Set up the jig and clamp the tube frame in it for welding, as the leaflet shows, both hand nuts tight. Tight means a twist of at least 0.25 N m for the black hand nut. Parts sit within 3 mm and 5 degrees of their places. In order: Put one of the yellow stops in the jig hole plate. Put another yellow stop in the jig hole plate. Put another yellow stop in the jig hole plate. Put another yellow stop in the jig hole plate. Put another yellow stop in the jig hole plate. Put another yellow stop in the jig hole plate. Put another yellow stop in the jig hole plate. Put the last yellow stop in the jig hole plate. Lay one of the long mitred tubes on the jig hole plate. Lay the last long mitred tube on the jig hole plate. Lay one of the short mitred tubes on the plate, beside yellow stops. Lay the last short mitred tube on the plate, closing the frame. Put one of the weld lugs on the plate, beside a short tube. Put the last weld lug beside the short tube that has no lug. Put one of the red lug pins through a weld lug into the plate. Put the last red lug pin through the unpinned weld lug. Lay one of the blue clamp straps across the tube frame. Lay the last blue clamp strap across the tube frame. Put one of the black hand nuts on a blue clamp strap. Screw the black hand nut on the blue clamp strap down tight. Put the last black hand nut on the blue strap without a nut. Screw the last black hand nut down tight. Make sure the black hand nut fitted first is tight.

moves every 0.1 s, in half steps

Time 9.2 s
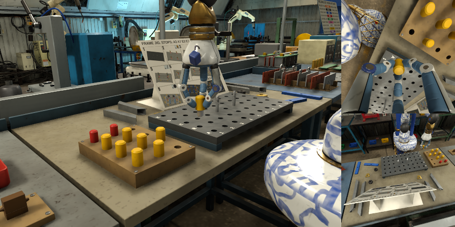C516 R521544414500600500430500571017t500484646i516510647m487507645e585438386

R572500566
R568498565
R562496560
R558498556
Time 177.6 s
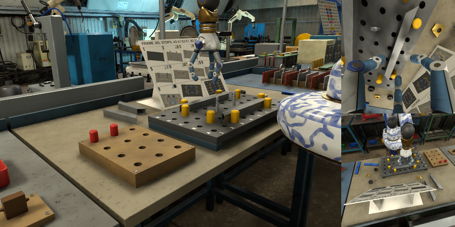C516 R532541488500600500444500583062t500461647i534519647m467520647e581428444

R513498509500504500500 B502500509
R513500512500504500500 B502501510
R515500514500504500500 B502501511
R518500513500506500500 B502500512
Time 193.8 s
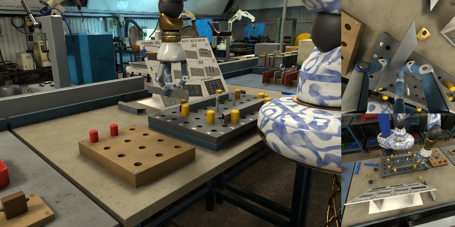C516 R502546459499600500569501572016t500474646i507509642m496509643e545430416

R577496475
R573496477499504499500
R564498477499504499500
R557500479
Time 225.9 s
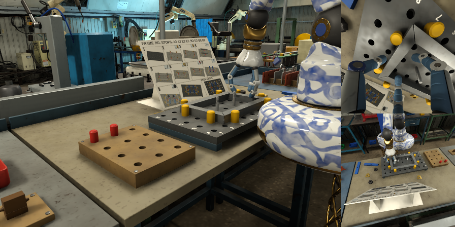C516 R566553494493599509430501429062t500462647i536520648m468519646e584422441

R526454548490514496500i496498499
R537476569494520497500
R546496583496524499500
R549506586497526497500
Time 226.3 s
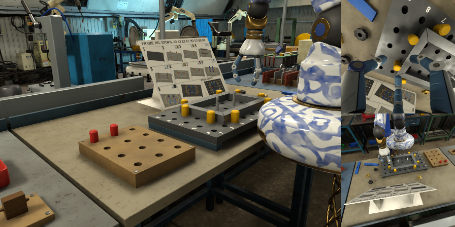C516 R573547507496600504421499438059t500462647i533519647m468519646e584424446

R548506584499526499500
R546506583499526499500
R548504584499526499500
R546502586499526499500
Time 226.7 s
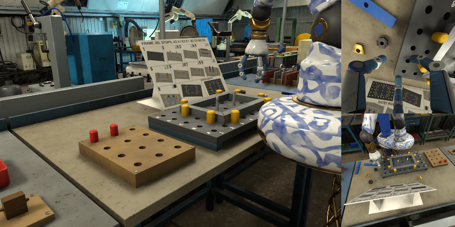C516 R584548524498600502411499454059t500462647i533519647m468519646e585431458

R545502587500526497500
R546502589500526497500
R545508584500524497500
R541514576500522497500
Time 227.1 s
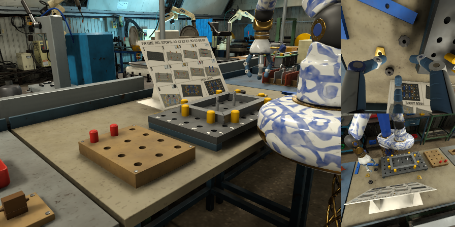C516 R594549542499600500404499471059t500462647i533519647m468519646e587442470

R534528561501518499500
R529540548500512500500
R521550536500508500500
R514550523
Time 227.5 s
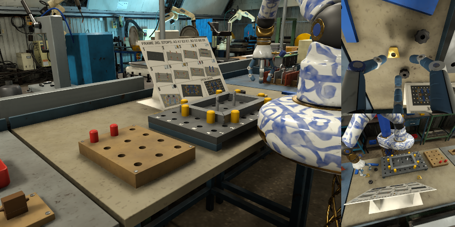C516 R600556553500600499402500481059t500462647i533519647m468519646e590453480

R508544515
R505536510
R505528507
R504522504
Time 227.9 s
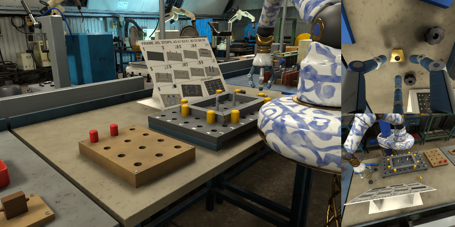C516 R602564555500600499402500481059t500462647i533519647m468519646e591459483

R503512503
hold
hold
hold
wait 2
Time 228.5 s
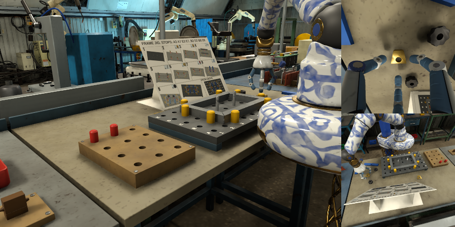C516 R602566556500600500402500481059t500462647i533519647m468519646e591460484

R497504500
R496508502
R494510503500498500500
R497510503
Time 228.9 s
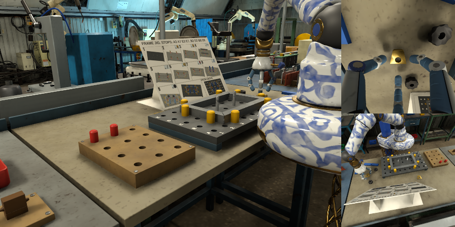C516 R601568556500600499402500481059t500462647i533519647m468519646e591461485

R499508501
R499508501
R499510501
R499510501
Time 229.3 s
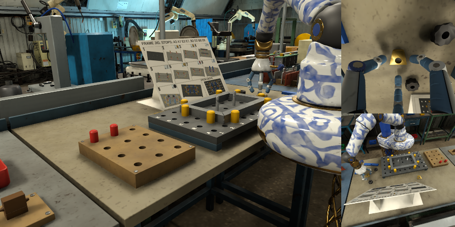C516 R601570556500600500402500480059t500462647i533519647m468519646e591463485

R500510500
R499510499
R500510500
R500510500
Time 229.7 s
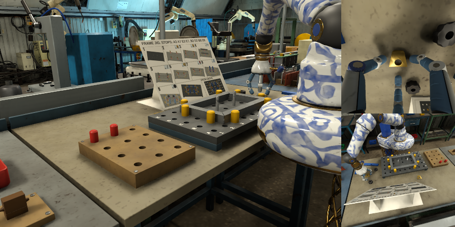C516 R601572556500600500402500480059t500462647i533519647m468519646e591464486

R500510500
R500508500
R500500500
hold
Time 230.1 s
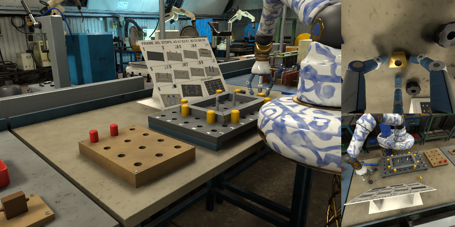C516 R601572556500600500402500480059t500462647i533518647m468519646e591465486

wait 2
Rm499500501
hold
Rt500510500i491495500m490506500
Rt500511500m486508501
R500500500i492496500m486508501
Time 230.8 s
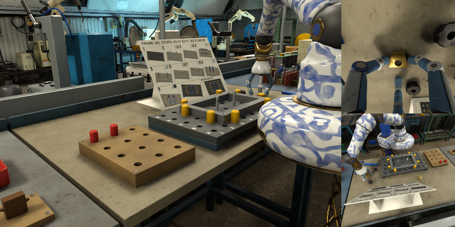C516 R601572556500600500402500480054t500470647i527515647m462522647e591464486

Rm486508500
Rt500503499i496497499m486508499
Rt500504499i494496499m487508498
Rt500506499i493494498
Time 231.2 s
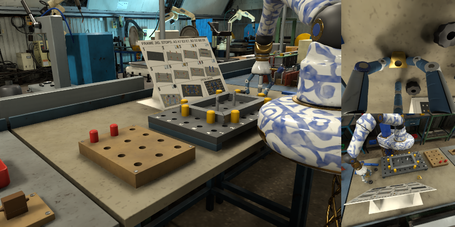C516 R601572556500600500402500480063t500472647i524515647m446532647e591464486

Rt500506499i492493498m502499500
Rt500507498i492492497m506496500
Ri493491496
hold
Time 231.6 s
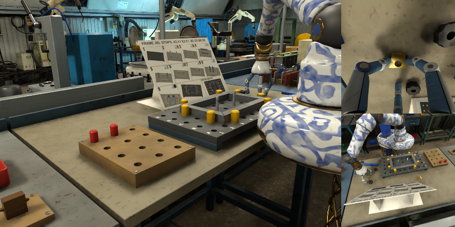C516 R601572556500600500402500480060t500473647i523514647m448530646e591464486

hold
Rt500503499i498497499m502499500
Rt500505499i497495499
Rt500507499i496493499
Rt500509498i494491498
Rt500510497i492489497
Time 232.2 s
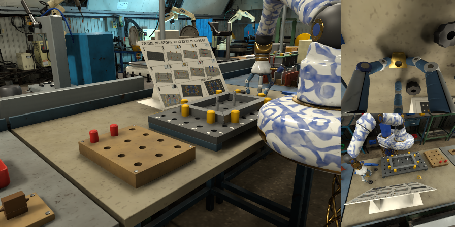C516 R601572556500600500402500480058t500474648i523515648m450529646e591464486

Rt500511496i492487496
hold
hold
hold
R501498499
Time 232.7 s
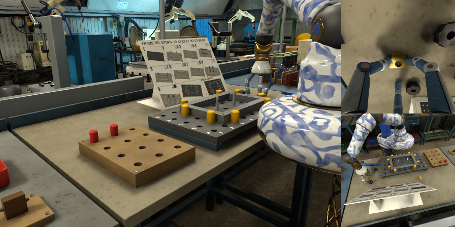C516 R601572556500600499402500480058t500475647i523515648m450529646e591464486

R501494499
R500490500
R499488501
R500488500
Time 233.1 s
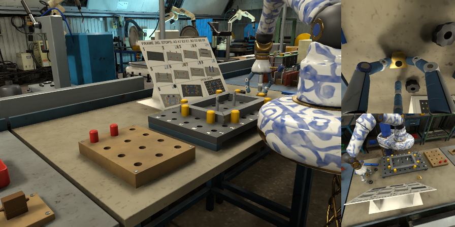C516 R601571556500600500402500480058t500475647i524514648m450529646e591463486

R501490499
R501492499
hold
hold
hold
